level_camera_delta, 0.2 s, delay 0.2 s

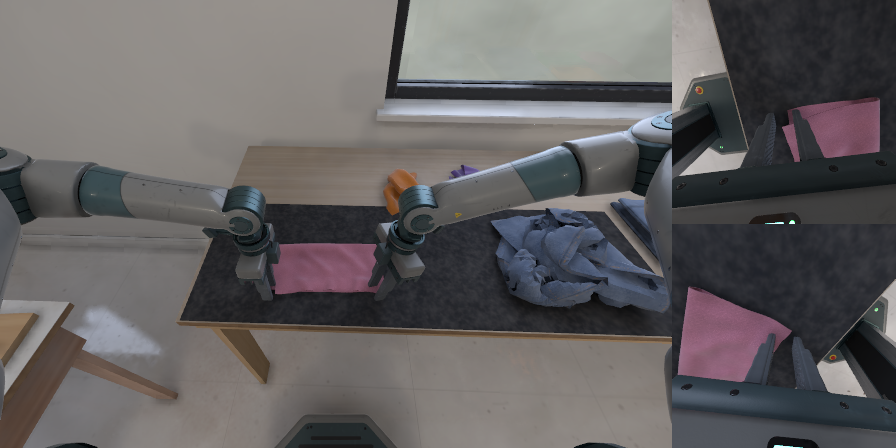R 100 617 326, -20 98 -10, 31 -3 -95, 28. L -164 618 327, 0 100 -7, 3 7 100, 28. Base. Head 0 49. Camera 641, 0 75 66, 100 0 0

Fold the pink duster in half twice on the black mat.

R499499490500500500500 L500501489499500500500 B500500500
